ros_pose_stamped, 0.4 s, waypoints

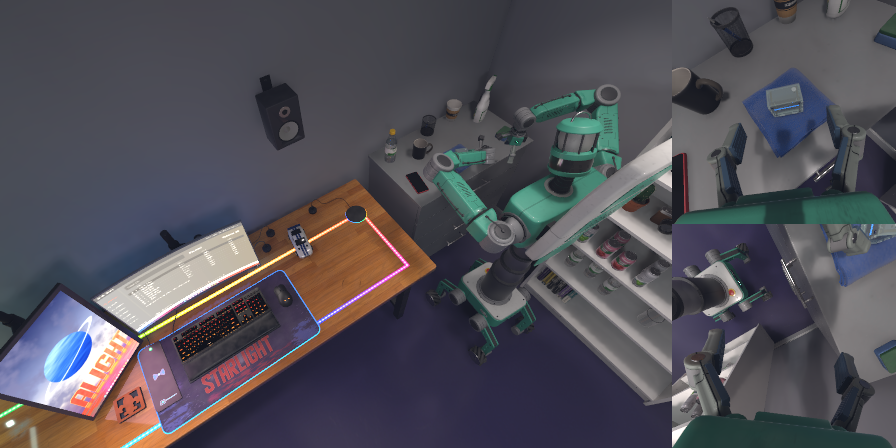R 404 -198 300, 0 0 -100, 78 -63 0, 116. L 551 -95 236, 70 -31 -64, -40 -92 0, 92. Base. Camera -334 1112 1581, 52 -23 -82, -48 -87 -6
right_pose: {position: {x: 0.4040, y: -0.1981, z: 0.3001}, orientation: {x: -0.903, y: -0.430, z: 0.002, w: 0.000}}
right_gripper: {position: 0.1159}
left_pose: {position: {x: 0.5515, y: -0.0949, z: 0.2365}, orientation: {x: 0.887, y: -0.183, z: 0.414, w: 0.088}}
left_gripper: {position: 0.0924}
base: {forward: 0.0000, left: 0.0000, turn_left: 0.000}

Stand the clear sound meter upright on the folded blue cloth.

right_pose: {position: {x: 0.4038, y: -0.1979, z: 0.3003}, orientation: {x: -0.903, y: -0.430, z: 0.003, w: 0.000}}
left_pose: {position: {x: 0.5111, y: -0.0767, z: 0.2889}, orientation: {x: 0.888, y: -0.183, z: 0.413, w: 0.086}}
base: {forward: 0.0000, left: -0.0001, turn_left: 0.000}
